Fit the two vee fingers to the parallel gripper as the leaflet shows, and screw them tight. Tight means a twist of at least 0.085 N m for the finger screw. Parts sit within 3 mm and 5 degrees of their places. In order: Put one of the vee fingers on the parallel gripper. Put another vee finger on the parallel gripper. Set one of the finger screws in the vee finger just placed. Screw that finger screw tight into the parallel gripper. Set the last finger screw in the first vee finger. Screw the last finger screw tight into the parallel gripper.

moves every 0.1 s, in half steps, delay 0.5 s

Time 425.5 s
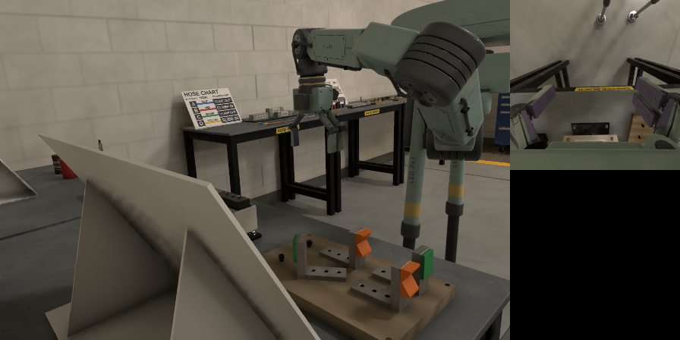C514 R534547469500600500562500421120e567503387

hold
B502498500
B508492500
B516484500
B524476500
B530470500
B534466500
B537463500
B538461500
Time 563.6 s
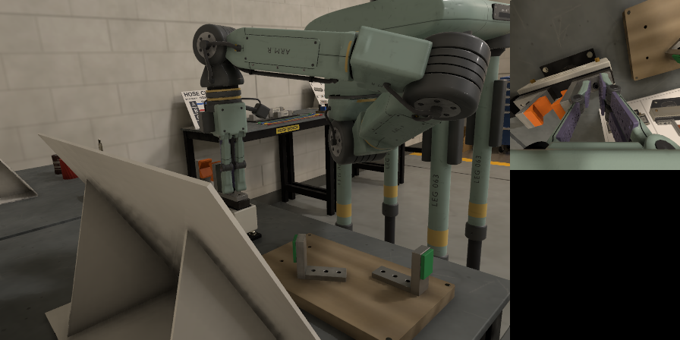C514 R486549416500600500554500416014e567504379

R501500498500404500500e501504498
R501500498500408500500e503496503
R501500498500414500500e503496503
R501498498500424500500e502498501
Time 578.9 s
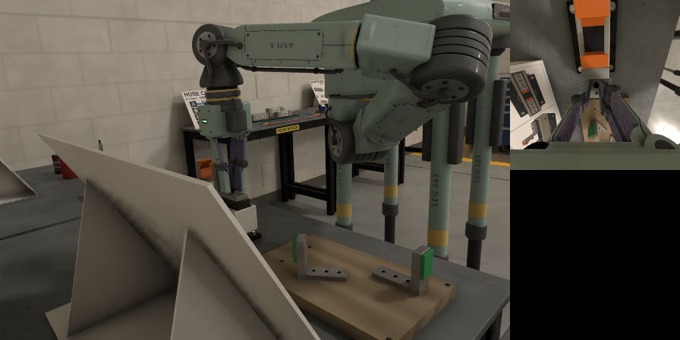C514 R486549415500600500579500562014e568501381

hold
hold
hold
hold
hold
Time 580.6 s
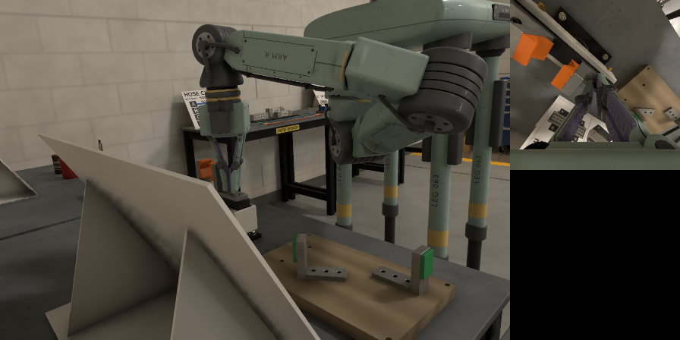C514 R486549416500600500594500466004e563512376

R502500501501582498500e496508499
R502500501500572500500
R502500501500544500500
hold
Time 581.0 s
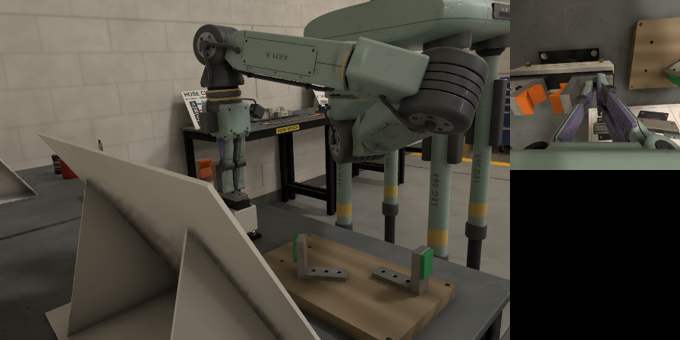C514 R486549416500600500544500410004e564512376

R502500501500502500500
hold
R502500501500500500514
R502500501500500500508
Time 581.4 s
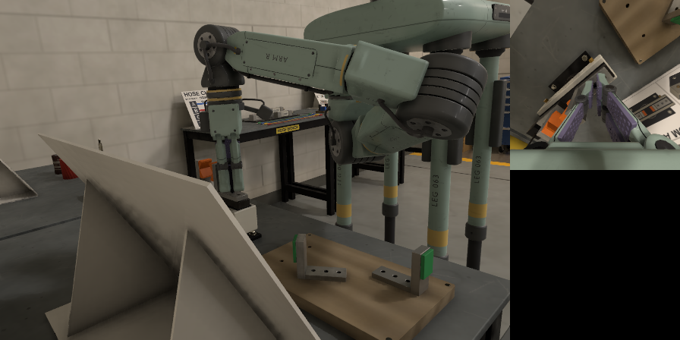C514 R486549416500600500489500401004e562515375

hold
hold
R498500499500494500500
R498498499500468500500
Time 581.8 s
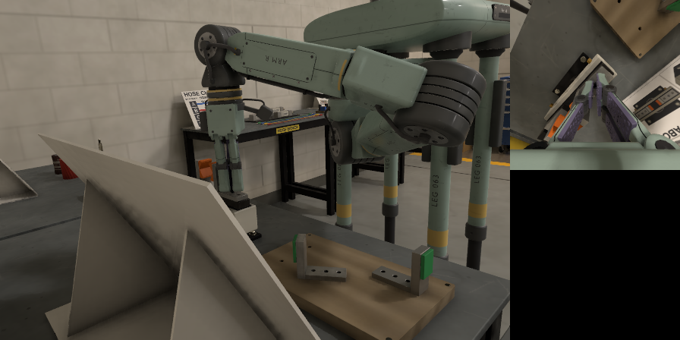C514 R486549416500600500486500401004e562516375

R498498499500440500500e515462513
R498500499500422500500
R500502500500414500500
R498500499500406500500e523448523
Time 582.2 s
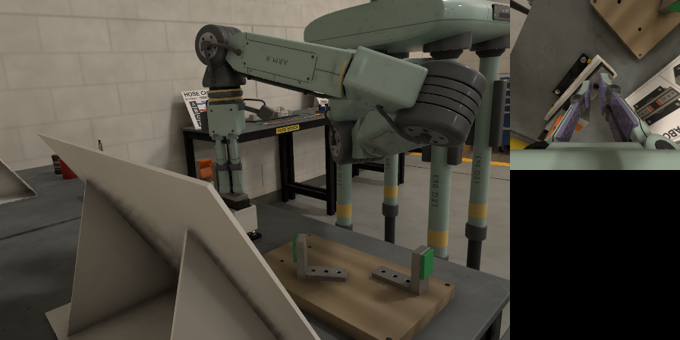C514 R487549416500600500487500401014e562516375

R498500499502402501500e513470514
R499498498502398501500e504498501
R499500498500400500500e502500501
R499500498500398500500e500500500
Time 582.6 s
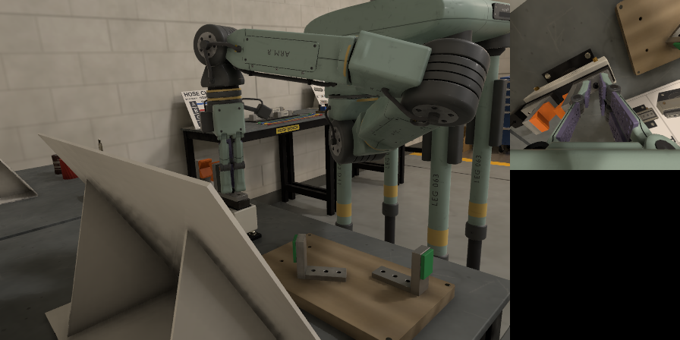C514 R486549416500600499533500406014e565509377

R500500500500400500500e499506498
R501500498500406500500e501504498
R501500498500410500500e499506498
R500500500500418500500e503494503
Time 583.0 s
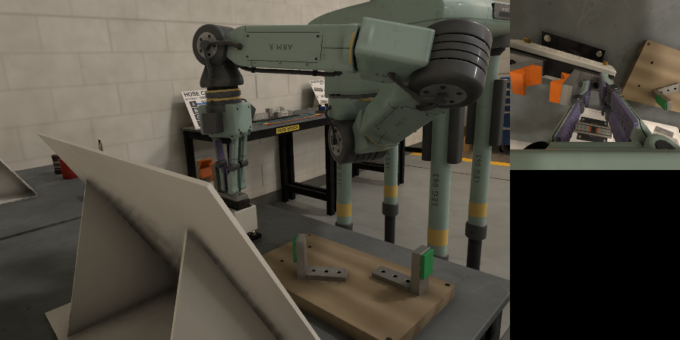C514 R486549415500600500588500452014e567503380

R500500500500428500500e505492505
R502500499498458499500
R501500498500484500500
R500500500500498500500
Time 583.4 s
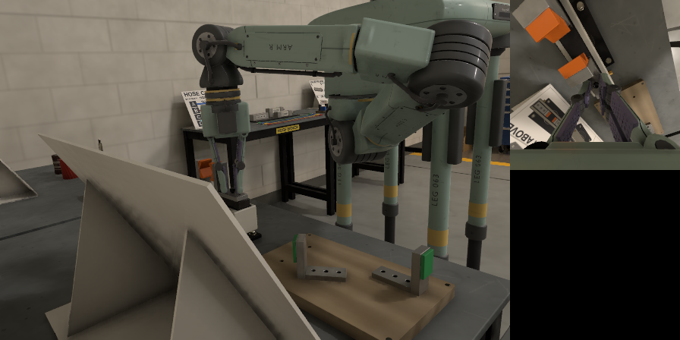C514 R486549415500600500595500532014e567503380

R500500500500500500486
hold
hold
hold
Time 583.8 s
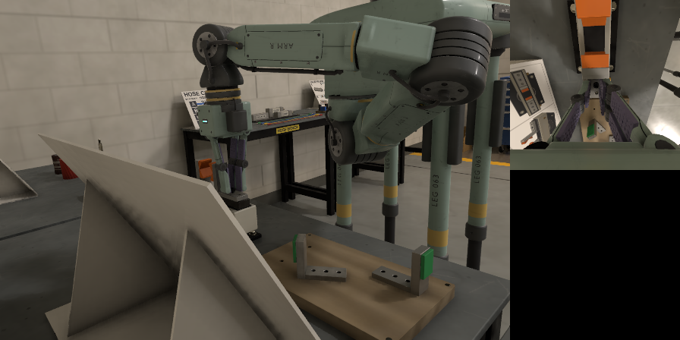C514 R486549415500600500579500562014e568502380

hold
hold
hold
hold
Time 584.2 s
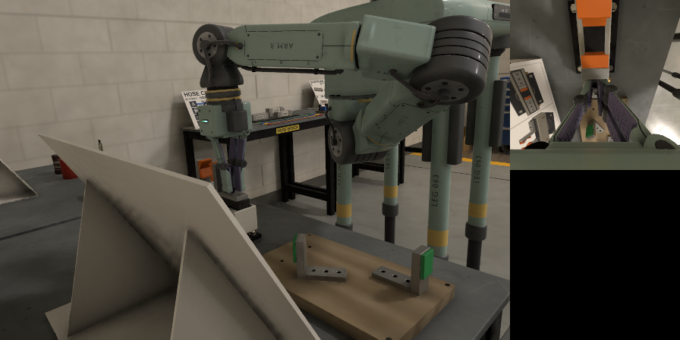C514 R486549415500600500578500562006e568502381

R500500500500532500500
R500500500500564500500
R500500500500580500500
R500500500500586500500
R500500500500594500500e489524488
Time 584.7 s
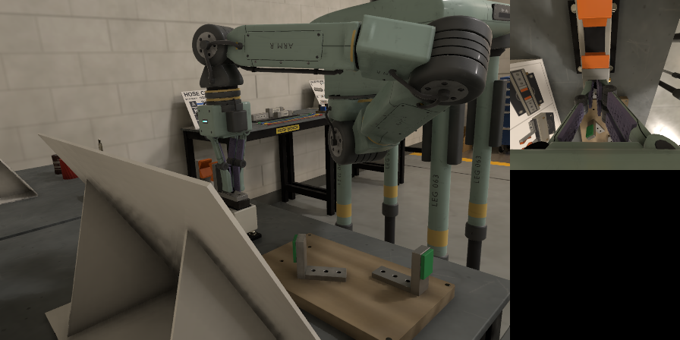C514 R486549415500600500578500562005e568502381

R500500500500598500500e502498501
R500500500500602500500e502500501
R502500501500604500500e502498501
R502500501500602500500e501502498
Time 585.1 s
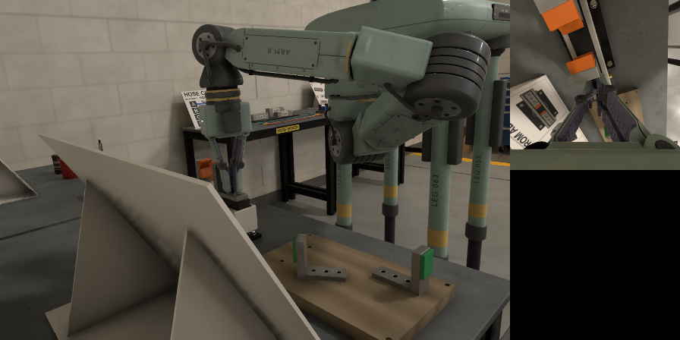C514 R486549415500600500598500520004e564511376

R502500501500600500500e500502500
R502500501500594500500e498504499
R502500501500590500500e500500500
R502500501500584500500
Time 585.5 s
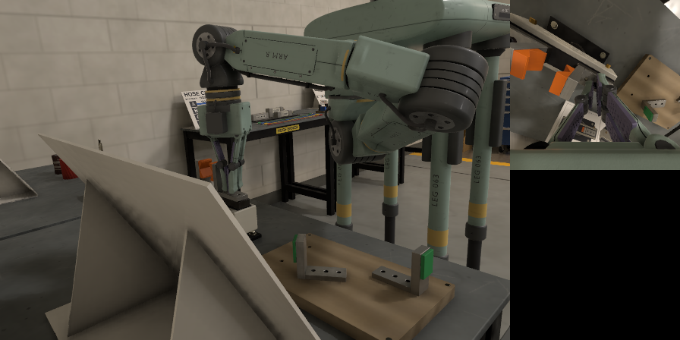C514 R486549416500600500586500448004e564511376

R502500501500572500500
R502500501500544500500
hold
hold
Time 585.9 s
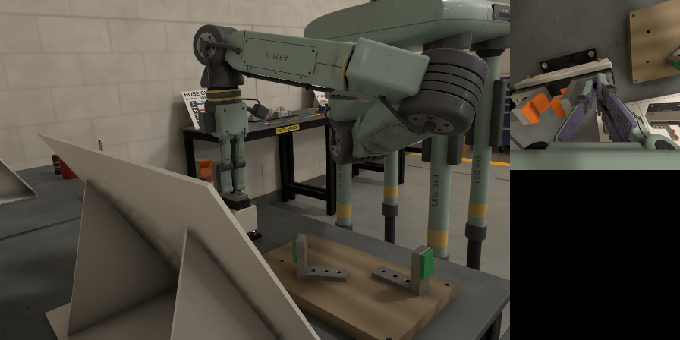C514 R486549416500600500537500407004e564512376

hold
R500500500500500500514
R500500500500500500508
hold
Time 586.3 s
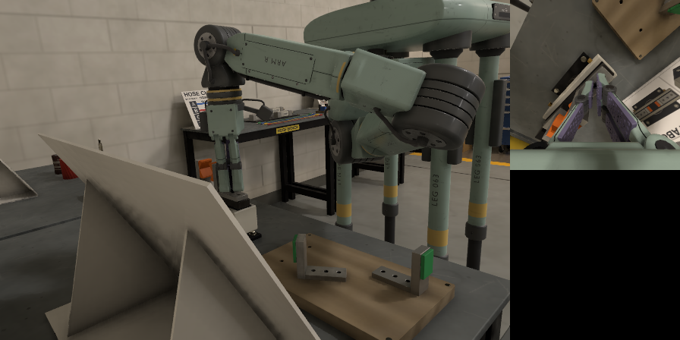C514 R486549416500600500487500401004e561517374

hold
R500500500500482500500e507484504
R500500500500454500500
R500500500500430500500
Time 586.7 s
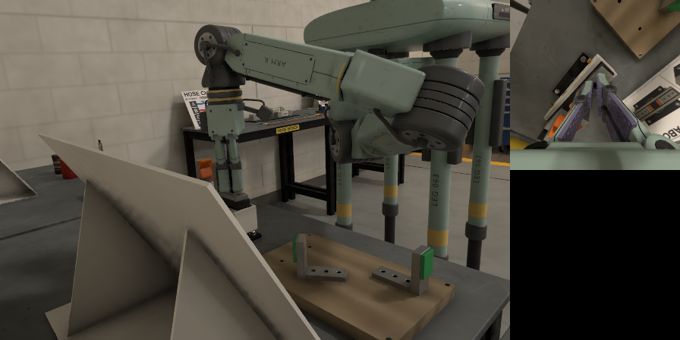C514 R486549416500600500486500401007e561517374

R498500499500416500500e522452519
R498498499500410500500
R498498499500404500500
R498500499502402501500e511476513
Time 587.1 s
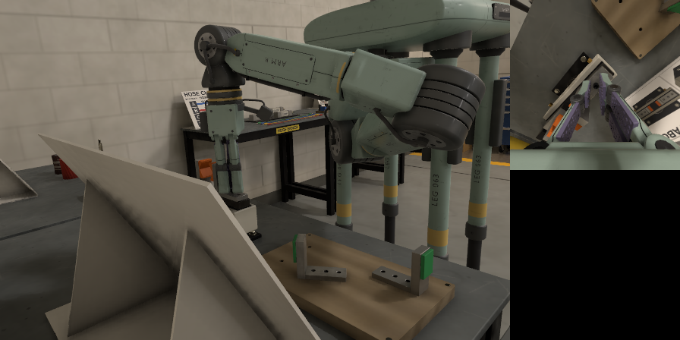C514 R486549416500600500496500400014e563514375

R499500498499396502500e502502501
R499500498499398502500e502500501
R499500498500398500500e502498501
R501500498500402500500e499508498
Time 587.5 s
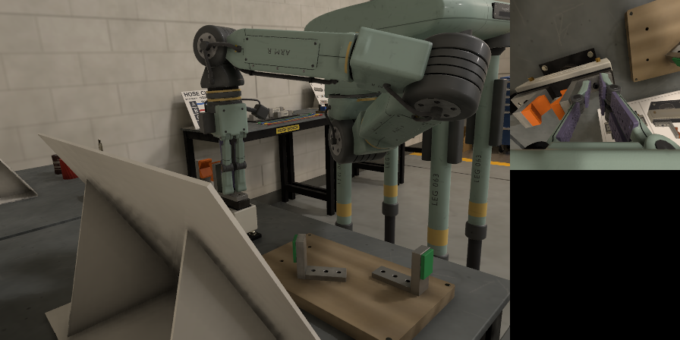C514 R486549416500600499556499417014e567503380

R501500498500406500500e502500501
R501500498500412500500e504496501
R502498501500420500500e504496501
R502500501500442500500
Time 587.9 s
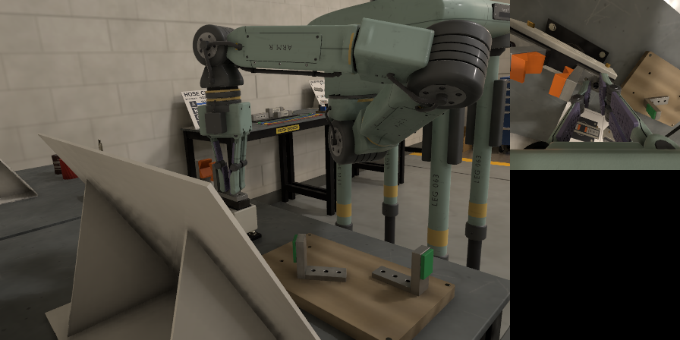C514 R486549415500600500596500470014e567503380

R500500500500472500500
hold
hold
R500500500500500500486
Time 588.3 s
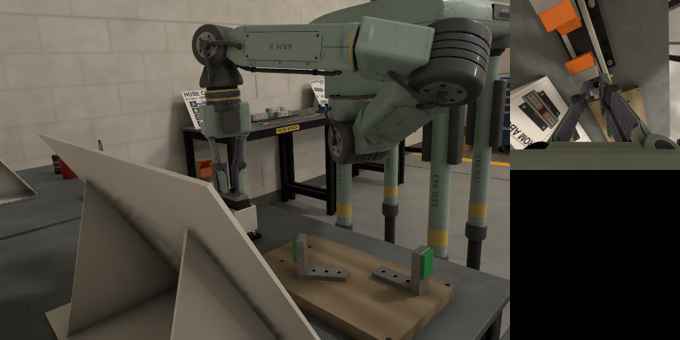C514 R486549415500600500589500546014e568502380

R500500500
hold
hold
hold
hold
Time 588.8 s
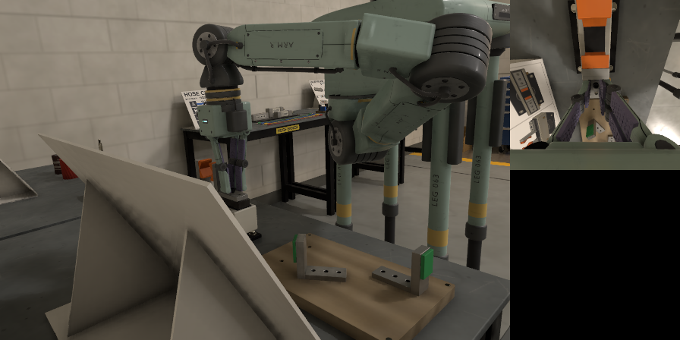C514 R486549415500600500578500562014e568501381

hold
hold
R500500500500532500500
R500500500500564500500
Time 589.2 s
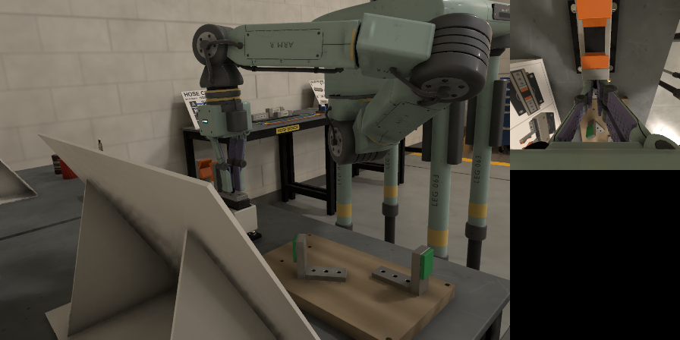C514 R486549415500600500578500562006e568501381

R500500500500578500500
R500500500500586500500
R500500500500592500500e487530488
R500500500500596500500e493514494
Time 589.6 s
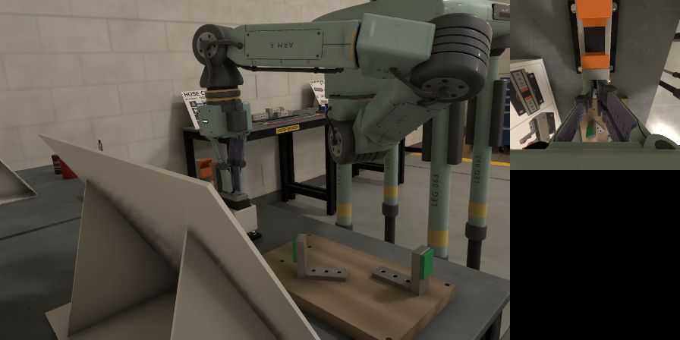C514 R486549415500600500578500562005e568501381

R501500502500598500500e500500500
R501500502500600500500e505490504
R502500501500602500500e500498500
R502500501501600498500e500498500
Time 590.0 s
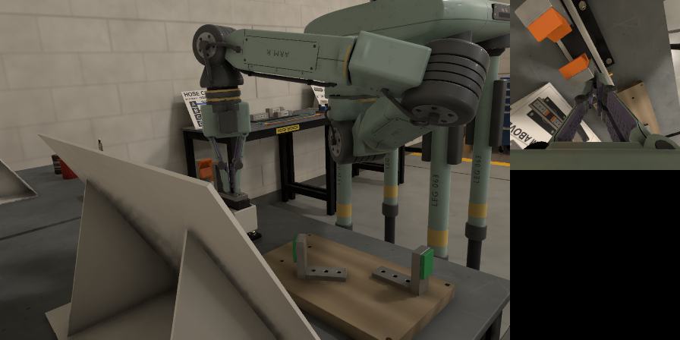C514 R486549415500600500599500511004e564510377

R502500501501596498500e496506499
R502500501500590500500e502500501
R502500501500584500500e499506498
R502500501500570500500
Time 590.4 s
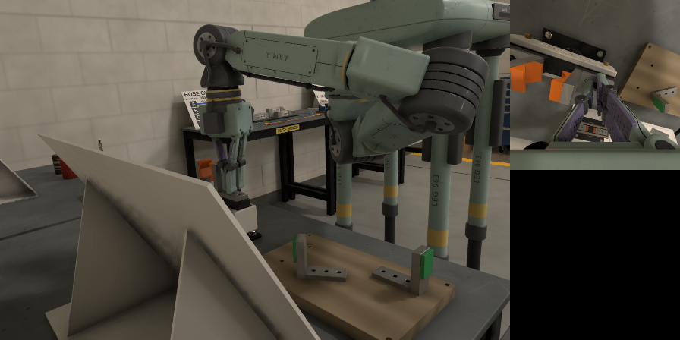C514 R486549416500600500580500440004e564511376

R502500501500544500500
hold
hold
hold
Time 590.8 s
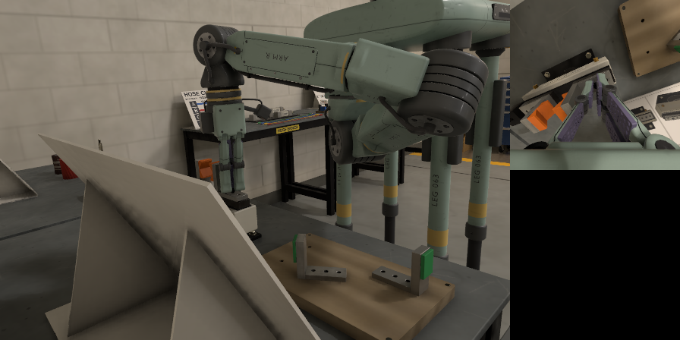C514 R486549416500600500513500401004e564512376

R502500501500500500514
R502500501500500500508
hold
R498500499500498500500
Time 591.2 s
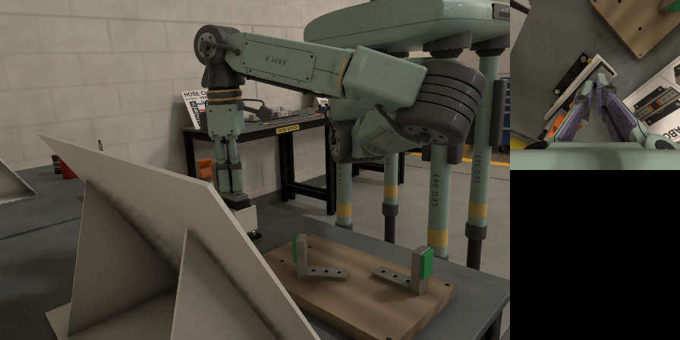C514 R486549416500600500486500401004e562515375

R498500499500482500500
R498500499500454500500
R500500500500430500500
R500500500500418500500e522450519
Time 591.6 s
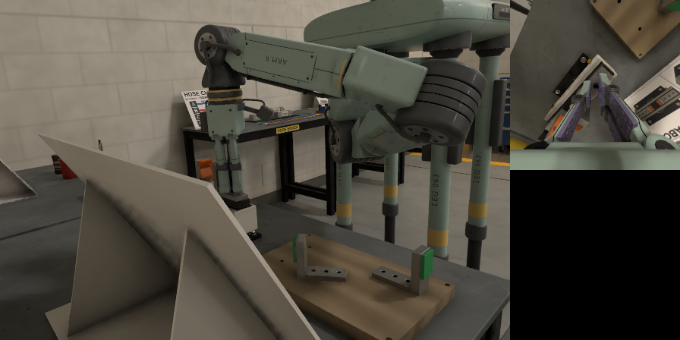C514 R487549416500600500486500401014e562515375

R500500500500410500500
R498500499500402500500e514468516
R498500499500402500500e507486510
R499500498500400500500e503496503
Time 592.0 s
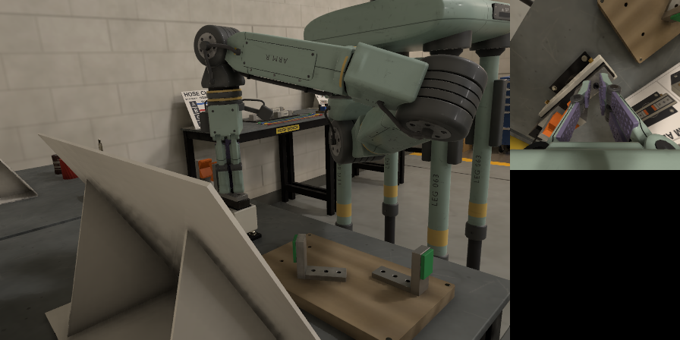C514 R486549416500600500503500400014e563513376

R501498498499398502500e504496501
R501500498499400502500e502498499
R499500498500400500500e499506498
R499500498502406501500e497510497
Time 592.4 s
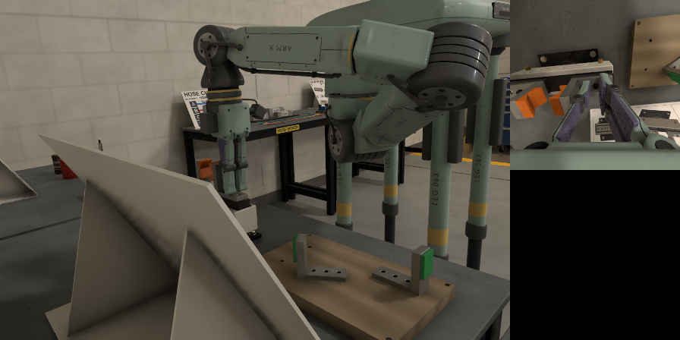C514 R486549416500600500571500430014e567503380

R501500498500412500500e501504498
R501500498500422500500
R500500500500442500500e503492503
R500500500500472500500
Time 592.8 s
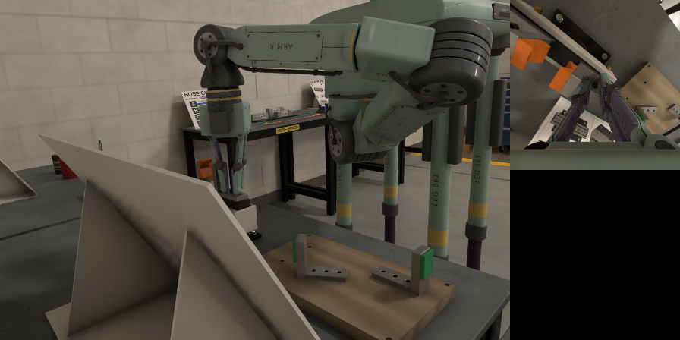C514 R486549415500600499599500489014e568502380

hold
hold
R500500500500502500486
hold
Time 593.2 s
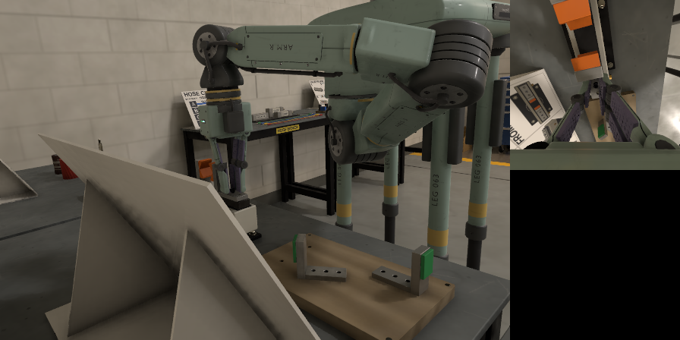C514 R486549415500600500585500552014e568502380

hold
hold
R501500498
hold
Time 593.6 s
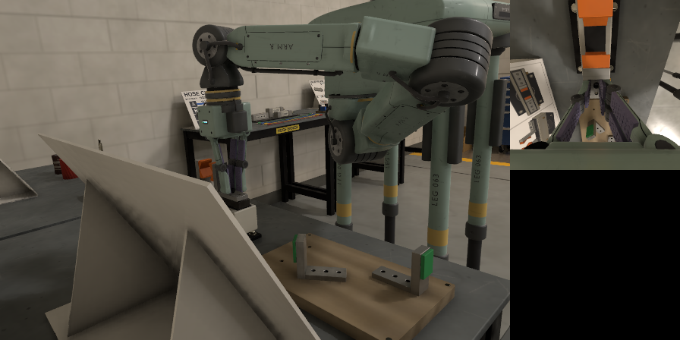C514 R486549415500600500578500562014e568502380

hold
hold
R500500500500530500500
R500500500500562500500
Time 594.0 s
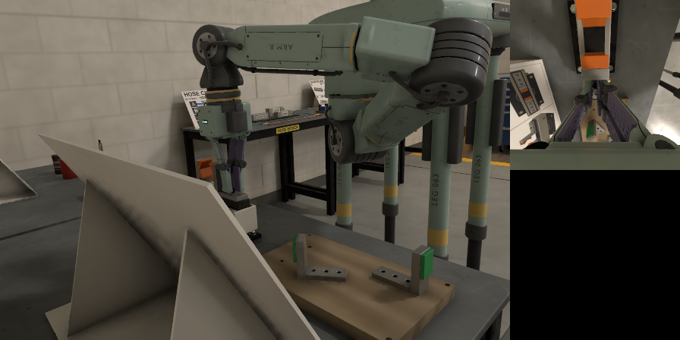C514 R486549415500600500579500562005e568502380

R500500500500580500500
R500500500500588500500
R500500500500594500500e490522493
R500500500500598500500e503494503
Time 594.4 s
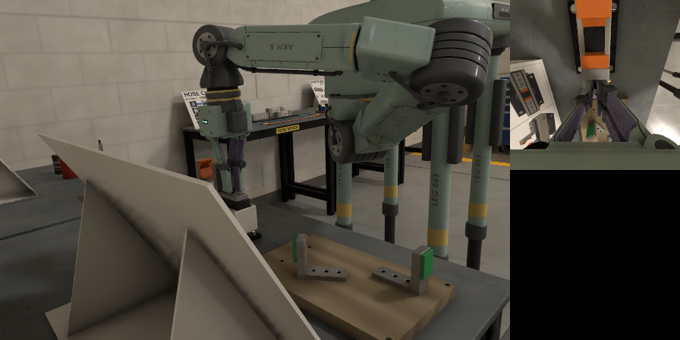C514 R486549415500600500579500562005e568503380

R500500500500602500500e502498501
R502500501500602500500e502498501
R502500501500600500500e501502498
R502500501500598500500e500500500
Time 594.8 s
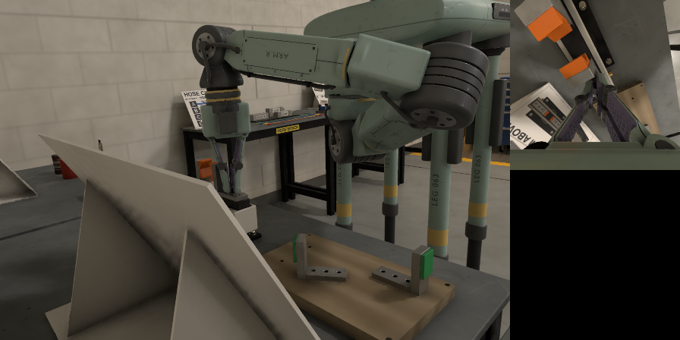C514 R486549415500600500600500503004e563512376

R502500501500596500500e500502500
R502500501500590500500e500502500
R502500501500582500500
R502500501500570500500
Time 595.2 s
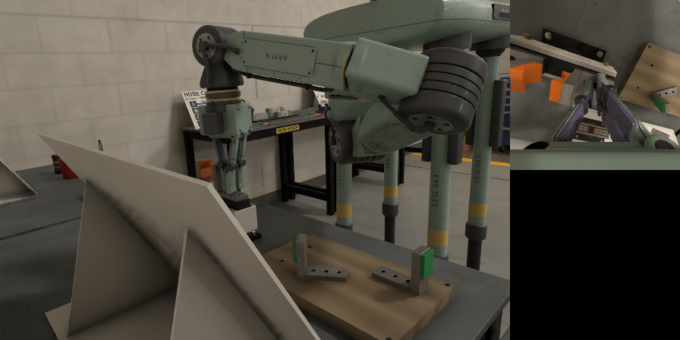C514 R486549416500600500580500440004e564511376

R502500501500544500500e490518493
hold
R500500500500502500500
hold
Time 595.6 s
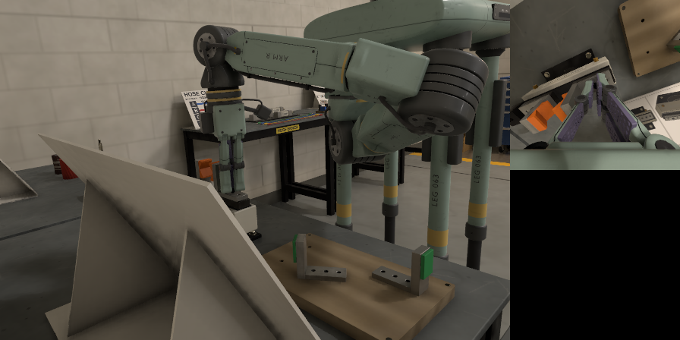C514 R486549416500600500520500402004e564512376

R500500500500500500514
R502500501500500500508
hold
R500500500
